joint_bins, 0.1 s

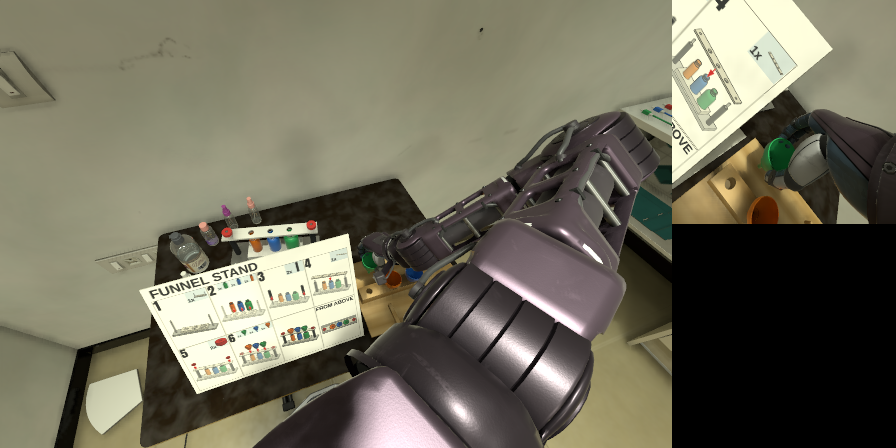R joints -4 93 -56 130 -9 -44 107, 292 -342 153, 0 0 -100, 99 -17 0, 39, tips 12 14 104, 20 65 105, 5 66 105, -8 35 48, -18 35 43. Torso joints 776. Base. Head -42 52. Camera 104 -54 740, 45 -41 -79, -68 -74 0

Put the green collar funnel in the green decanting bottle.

133 126 141 121 157 132 105 78 128 128 128 128 128 128 128 128 128 128 128 128 128 128 128 128 128 128 128 128 128
